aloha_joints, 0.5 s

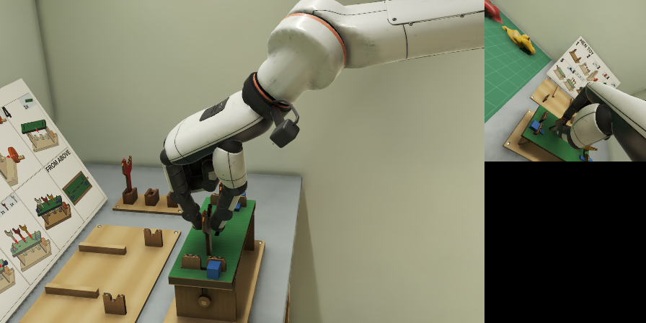R joints -7 -17 118 -26 48 -7, 540 33 160, 4 -16 -99, 100 8 2, 0, tips 21 54 176, 23 80 179, 9 64 89, -15 61 80, -31 60 72. Torso joints 316. Base. Camera 301 630 534, 27 -87 -41, -96 -29 -1
[-0.118, -0.303, 2.062, -0.445, 0.844, -0.121, 0.00, 0.021, 0.054, 0.176, 0.023, 0.080, 0.179, 0.009, 0.064, 0.089, -0.015, 0.061, 0.080, -0.031, 0.060, 0.072, 0.316, 0.000, 0.000, 0.000]

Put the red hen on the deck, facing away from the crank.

[-0.118, -0.303, 2.062, -0.446, 0.844, -0.121, 0.05, 0.021, 0.047, 0.176, 0.022, 0.087, 0.178, 0.009, 0.062, 0.101, -0.015, 0.058, 0.088, -0.030, 0.056, 0.081, 0.316, 0.000, 0.000, 0.000]
